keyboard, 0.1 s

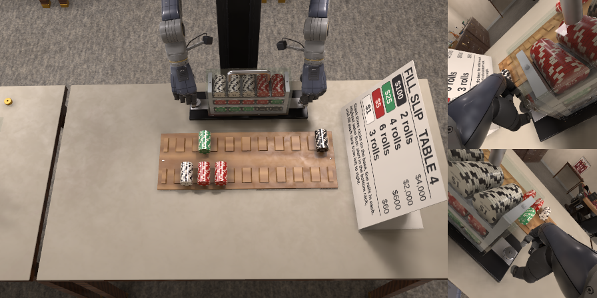R -147 1245 787, 0 100 0, 23 0 -97, 28, tips 15 17 125, 15 76 125, 6 44 75, -10 40 66, -21 39 60. L 228 1245 777, 0 100 0, 1 0 100, 13, tips 15 -27 124, 15 -66 125, 6 -45 63, -11 -43 56, -22 -41 51. Base. Camera 1303, -3 90 43, 100 3 0

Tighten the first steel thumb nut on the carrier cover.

R> x1 L> a2 f2 w2 x13
